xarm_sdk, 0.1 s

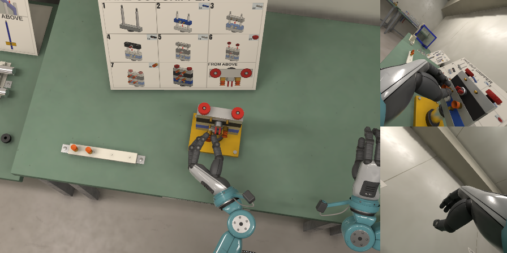R 450 -212 1026, 97 -19 -17, 17 -3 99, 33, tips 15 23 124, 21 71 125, 4 71 125. L 481 147 946, 99 -17 -1, -17 -99 0, 5, tips 15 -35 124, 23 -53 125, 6 -57 125. Base. Camera 177 212 1960, 32 -2 -95, -3 -100 1
right.set_servo_cartesian([450.1, -212.4, 1025.9, 99.8, 0.3, 78.8])
right.set_gripper_position(295)
right.move_thumb(15.3, 22.7, 124.1)
right.move_index(21.1, 71.3, 125.5)
right.move_middle(3.6, 70.6, 125.2)
left.set_servo_cartesian([481.4, 146.7, 945.8, 166.3, -89.4, 4.2])
left.set_gripper_position(41)
left.move_thumb(15.1, -35.4, 124.1)
left.move_index(23.5, -53.1, 124.9)
left.move_middle(6.4, -56.8, 125.4)
base.move(0.0, 0.0, 0.0)

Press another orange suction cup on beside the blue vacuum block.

right.set_servo_cartesian([449.9, -212.4, 1025.4, 99.9, 0.3, 78.8])
right.move_thumb(15.0, 22.2, 124.2)
right.move_index(21.1, 71.4, 125.4)
right.move_middle(3.7, 70.7, 125.1)
left.set_servo_cartesian([490.4, 145.6, 945.6, 169.1, -88.9, 1.9])
left.set_gripper_position(0)
left.move_thumb(14.8, -48.5, 119.2)
left.move_index(22.6, -49.4, 123.5)
left.move_middle(5.7, -45.9, 120.3)
